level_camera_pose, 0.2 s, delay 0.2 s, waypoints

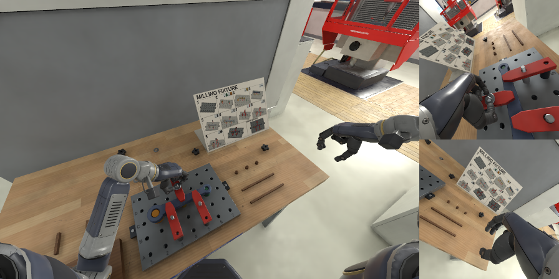R 396 388 321, 0 100 0, -44 0 90, 41, tips 15 19 124, 24 74 125, 7 75 126, -10 40 66, -21 39 60. L -124 550 280, 8 99 -8, -74 1 -67, 13, tips 17 -27 107, 17 -65 108, 6 -45 64, -10 -41 58, -22 -42 52. Base. Head 0 46. Camera 1481, 0 72 70, 100 0 0
R599597330500600500456500590041t500500500i500500500m500500500r500500500l500500500 L469637320508599492426501433013t500500500i500500500m500500500r500500500l500500500 B500500500 E500500

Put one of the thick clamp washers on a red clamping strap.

R599597331500600500456500590041 L469638320507599492426500433010t501499499i500502499r501501501l501501501 E496501
